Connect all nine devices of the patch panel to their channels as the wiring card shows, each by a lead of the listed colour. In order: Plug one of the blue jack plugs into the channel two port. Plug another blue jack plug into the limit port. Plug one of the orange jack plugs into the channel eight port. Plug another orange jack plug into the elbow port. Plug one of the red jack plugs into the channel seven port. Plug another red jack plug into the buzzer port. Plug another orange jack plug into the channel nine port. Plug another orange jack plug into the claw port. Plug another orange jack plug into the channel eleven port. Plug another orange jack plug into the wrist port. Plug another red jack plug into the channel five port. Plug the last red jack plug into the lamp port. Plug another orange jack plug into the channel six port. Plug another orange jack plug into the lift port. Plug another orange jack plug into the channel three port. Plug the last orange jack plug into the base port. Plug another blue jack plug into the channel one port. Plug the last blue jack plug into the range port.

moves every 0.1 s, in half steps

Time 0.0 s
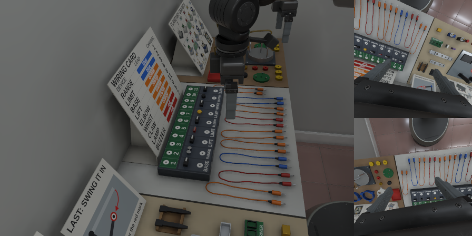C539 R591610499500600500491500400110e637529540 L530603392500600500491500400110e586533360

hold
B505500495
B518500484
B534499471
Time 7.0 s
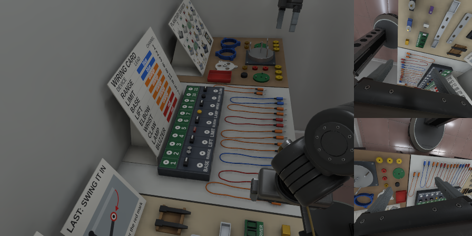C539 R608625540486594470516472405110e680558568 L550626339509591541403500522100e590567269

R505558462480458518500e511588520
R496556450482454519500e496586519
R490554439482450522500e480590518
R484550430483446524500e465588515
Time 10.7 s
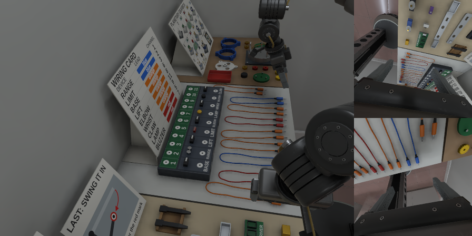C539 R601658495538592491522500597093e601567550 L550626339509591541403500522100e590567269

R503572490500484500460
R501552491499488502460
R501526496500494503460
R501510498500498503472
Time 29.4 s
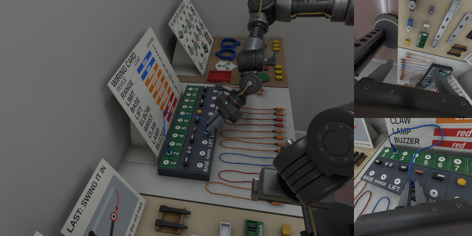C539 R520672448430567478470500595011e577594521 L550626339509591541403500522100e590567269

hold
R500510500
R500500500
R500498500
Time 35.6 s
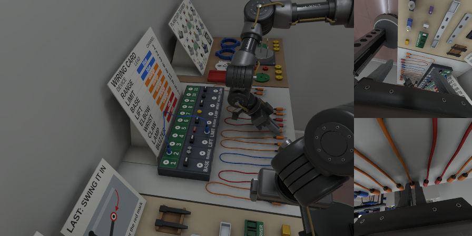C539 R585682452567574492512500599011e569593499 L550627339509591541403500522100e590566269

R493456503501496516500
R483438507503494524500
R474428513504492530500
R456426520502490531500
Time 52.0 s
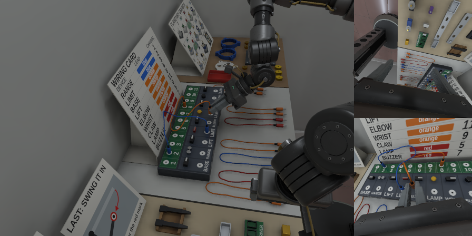C539 R523661460421562497496500600012e573575512 L550626339509591541403500522100e590566269

R497542508e508554533
R503530500
R500520500
R500514500
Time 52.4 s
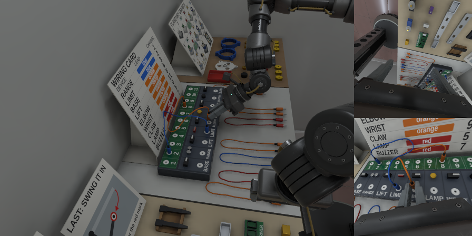C539 R523668461421561497496500600012e574583516 L550627338509591541403500522100e590566269

R500516500
R502518501
R502526501e506528509
R500528500e505534513
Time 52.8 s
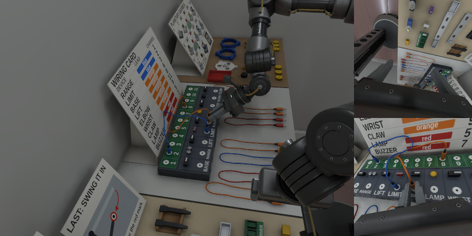C539 R523671461421561497496500600012e574586517 L550626338509591541403500522100e590566269

R502528501e506532512
R502526501
hold
hold
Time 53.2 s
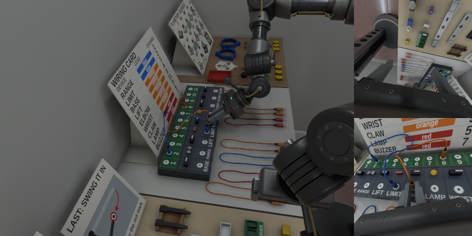C539 R523672461420559497496500600012e575589518 L550626339509591541403500522100e590566269

R502508501
R500498500
R500496500
hold
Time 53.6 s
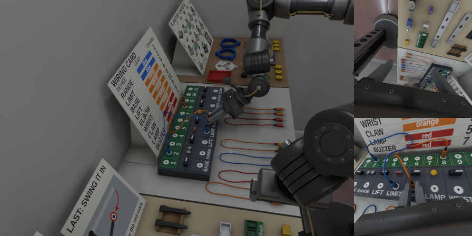C539 R523672461421562497496500600012e575589518 L549627339509591541403500522100e590566269

hold
hold
R500502500
R500506500500500500513
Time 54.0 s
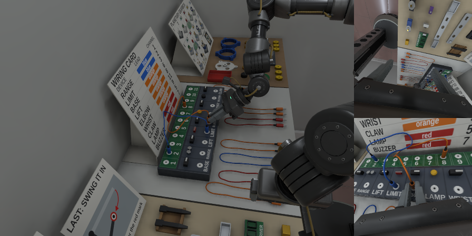C539 R523672461421561497496500600012e575589518 L550626339509591541403500522100e590566269

R500508500
hold
hold
R504496501
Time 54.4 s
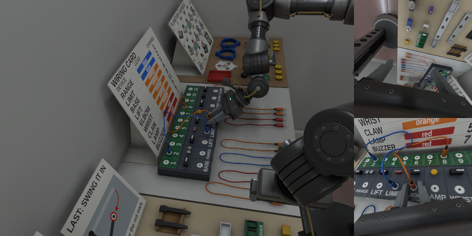C539 R522673461421562497496500600025e575589518 L550627339509591541403500522100e590566269

R519476501
R534454500
R552440500500500497500e495460489
R563442501500502490500e485442465
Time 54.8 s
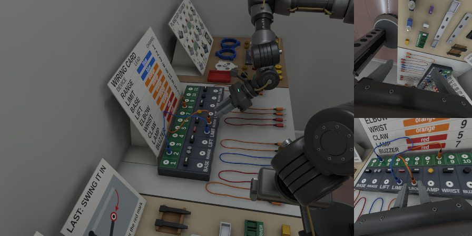C539 R531664461422563496495501600025e575585519 L550626339509591541403500522100e590566269

R563466501501504478500
R559494503503508468500
R555510502502510462500e494456471
R556514500501510461497e497448473
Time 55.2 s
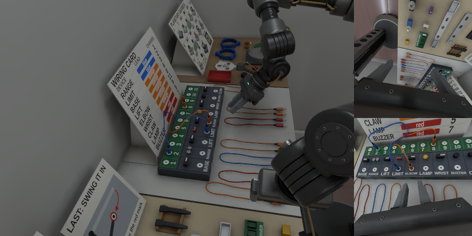C539 R543662462438579500501501600025e573575512 L550627339509591541403500522100e590566269

R556514500501508461500e502454484
R557514499499508460500
R557512499499508460500
R557512499499506460500
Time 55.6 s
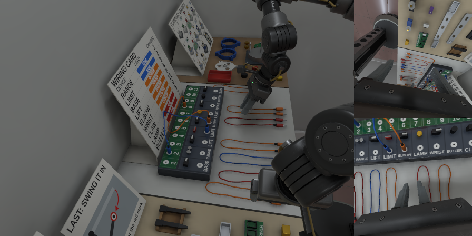C539 R555665462462593503506500600022e574568510 L550626339509591541403500522100e590567269

R557512499496506460500
R557510496496508460500
R557510496496508460500
R557510496496508460500
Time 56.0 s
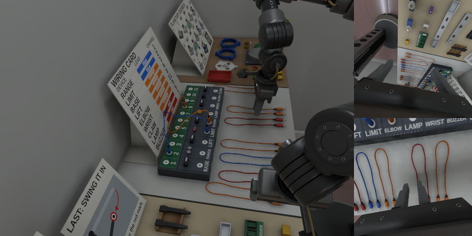C539 R567667461490599501512500599022e575569513 L550626339509591541403500522100e590567269

R557510499495508462500
R556508498493508461500e504512512
R557506496493506461500
R557506496492506463500
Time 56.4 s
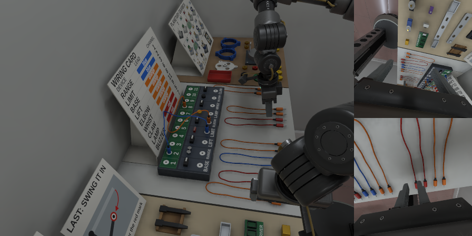C539 R579669460518598497517500599022e575572516 L550626339509591541403500522100e590566269

R554506497493508465500
R547504496494506467500
R538502498495504472500
R527502497496504482500
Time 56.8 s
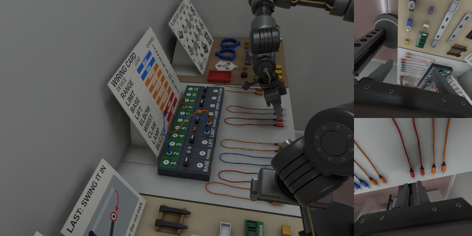C539 R588669460538592492521500598022e576577518 L550627339509591541403500522100e590566269

R514502498497502490500
R507500500
hold
hold
hold
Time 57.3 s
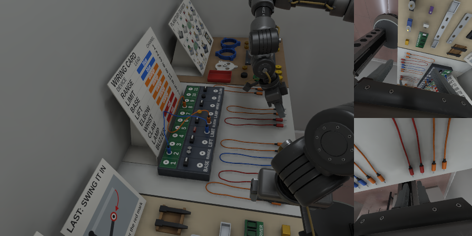C539 R590670460540591491521500598022e576578519 L550627339509591541403500522100e590566269

R499510502499502492500
R499520502496502482500
R500530500494500474500
R500534500493500468500
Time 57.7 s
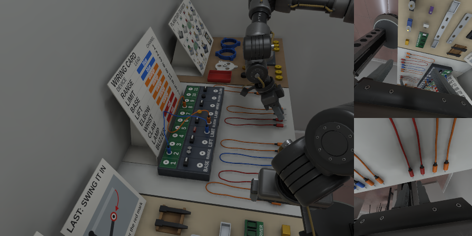C539 R590673460551586489522500598022e575583518 L550626339509591541403500522100e590566269

R499534502492500470500
R499532502493500475500
R500532500497500483500
R502530501
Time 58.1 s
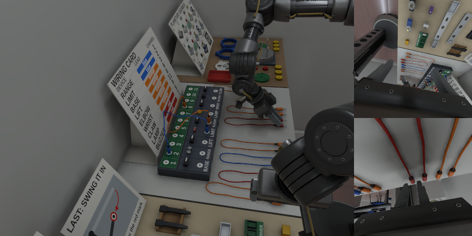C539 R589680460565574485522500598022e573591513 L550627339509591541403500522100e590566269

R502520501500500497500
hold
R500500500
hold
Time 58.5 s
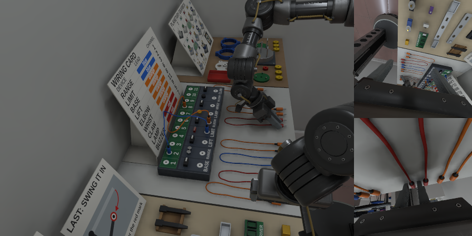C539 R589683460567573485522500598022e573594512 L550626339509591541403500522100e590566269

R500500500502500501478
R500500500
hold
hold
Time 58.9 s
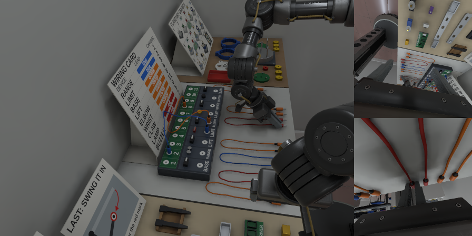C539 R589683460566574485522499598011e573593512 L550627339509591541403500522100e590566269

R499486502499502504500
R494464501502502511500
R484442501505504521500e508438527
R469426502508504527500
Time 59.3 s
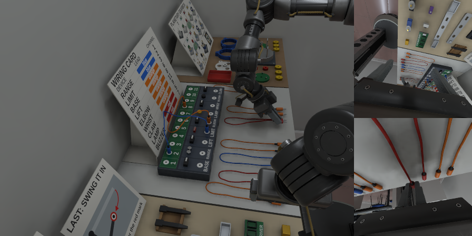C539 R588676460560579485524500597011e574587516 L550626339509591541403500522100e590566269

R450420504508506533500
R431422505509506536500
R417426507511506537500
R412436506512506538500
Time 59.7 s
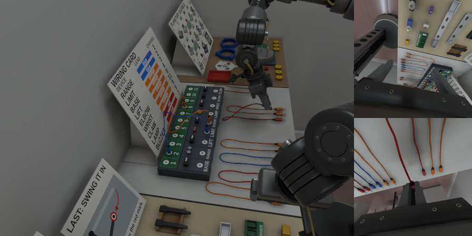C539 R574660461537592489528500596011e577569518 L550627339509591541403500522100e590566269

R415448506512506538500
R414458508512506538500
R411470508513506536500
R411480508513508536500e500466473
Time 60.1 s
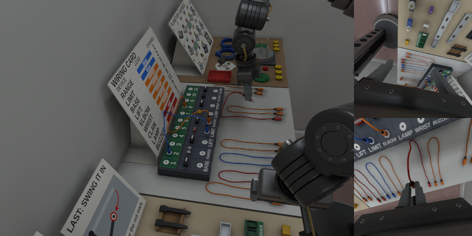C539 R556650463511599497532500595011e578559514 L550626339509591541403500522100e590566269

R413484509513508536500
R414488508514506539500
R414492508515506538500
R413494509515506538500
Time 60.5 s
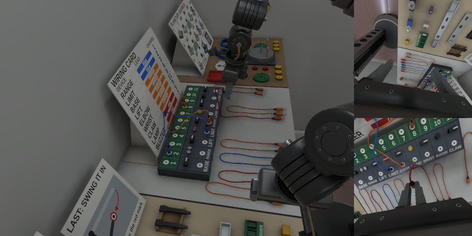C539 R537648464484598507537500593011e577555508 L550626339509591541403500522100e590566269

R413496509515506538500
R413500509517506539500
R415500509517506539500
R415500509518506537500e484514450
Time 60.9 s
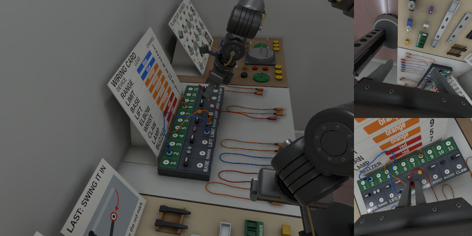C539 R519647466459589519541500591011e574557500 L550627339509591541403500522100e590566269

R415502509516506536500e484518447
R420502509517506534500
R434500507514504529500
R452500505511504523500
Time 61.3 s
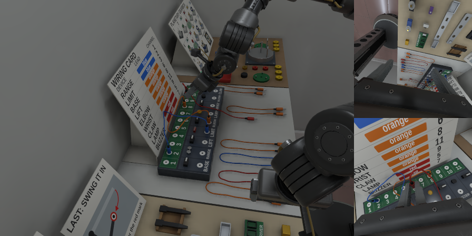C539 R502646467441575530545500589011e571561489 L550627338509591541403500522100e590566269

R472502505507502515500
R486502502
R494502501502500501500
hold
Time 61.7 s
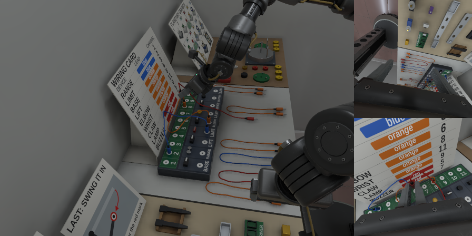C539 R498647468436570533546500589011e570563486 L550626339509591541403500522100e590566269

hold
hold
hold
R501506523500500503500
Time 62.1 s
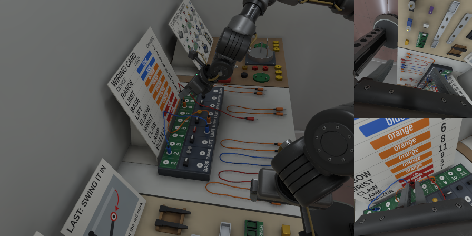C539 R498647468437570533546500589011e570563486 L550627339509591541403500522100e590566269

R499516543
R499538550e498534548
R499558543e496552544
R499570526
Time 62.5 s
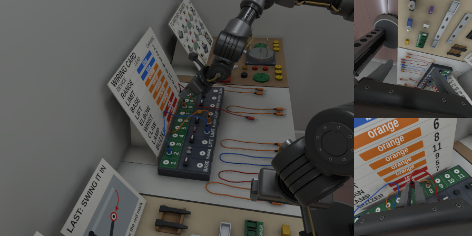C539 R498654477436569533546500589011e569569495 L550626339509591541403500522100e590566269

R500566507
R500556500e493552503
R501542498e497546508
R502530501e499536509
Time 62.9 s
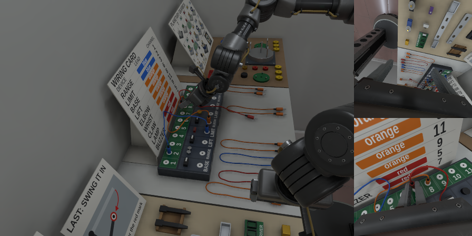C539 R498667478436569533546500589011e568580496 L550627338509591541403500522100e590566269

R500518503e499516502
R502514501e497512500
R501514498
R500518500
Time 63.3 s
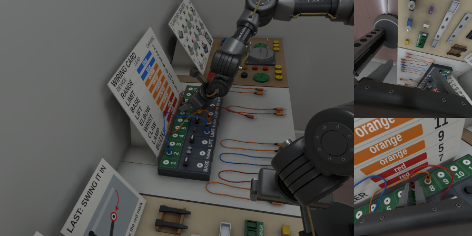C539 R498670478435569533546500589011e568583496 L550626338509591541403500522100e590566269

R502524501
R502528501
R503530500
R503528500
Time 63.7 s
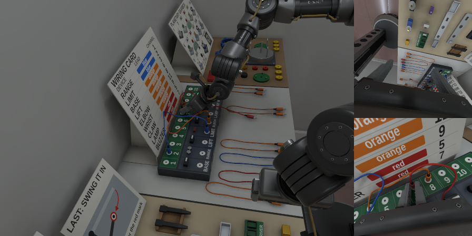C539 R498673478434567534546500589011e568586496 L550626338509591541403500522100e590566269

hold
hold
hold
R502508501
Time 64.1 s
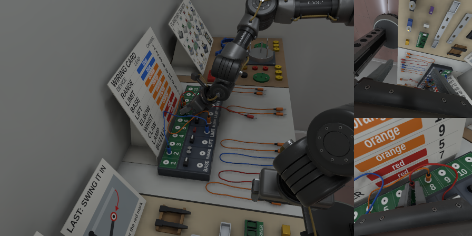C539 R498673478434567534546500589011e568586496 L550626338509591541403500522100e590566269

R502498501
R500496500
hold
hold
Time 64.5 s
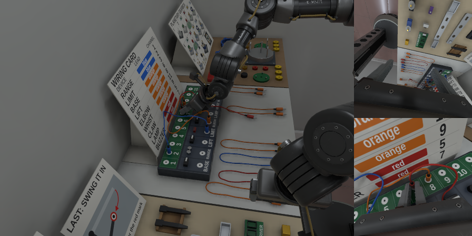C539 R498673478436569533546500589011e568585496 L550627339509591541403500522100e590566269

hold
R500502500
R500506500500500500513
R502508501
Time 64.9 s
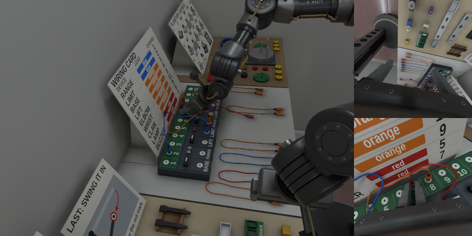C539 R498673478436569533546500589013e568586496 L550626339509591541403500522100e590566269

hold
hold
R503496500
R516476492
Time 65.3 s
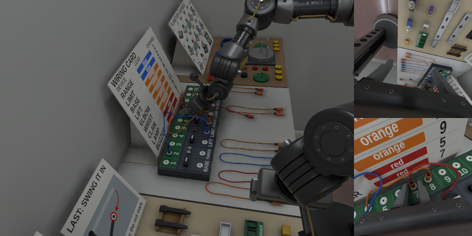C539 R498673478436569533546500589024e568586496 L550627339509591541403500522100e590566269

R529452484
R545434475e502446497
R558426470
R568422470499500494500e508420489
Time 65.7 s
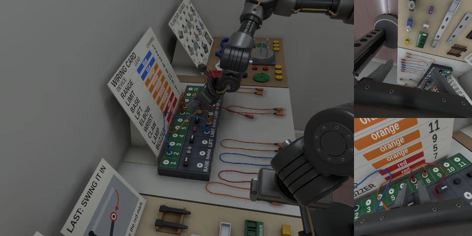C539 R507661473436569533546500589024e569576496 L550627339509591541403500522100e590567269

R571428476495500487500e514400483
R569448490489500477500e522404503
R567470503485500470497e525434535
R565482509481500464500
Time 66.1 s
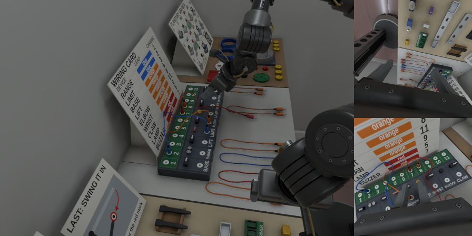C539 R521650471446579528545500589024e573558498 L550627338509591541403500522100e590566269

R562486510482500463500
R562496510482500463500
R561506507482498463500
R561518507481498464500
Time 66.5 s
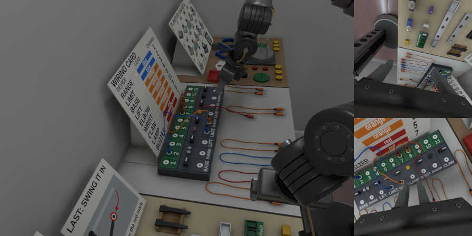C539 R534649473468593516545500589021e577555510 L550627339509591541403500522100e590566269

R563528508481500464500
R564536511481500464500
R563540508482498463500
R561544507482498463500
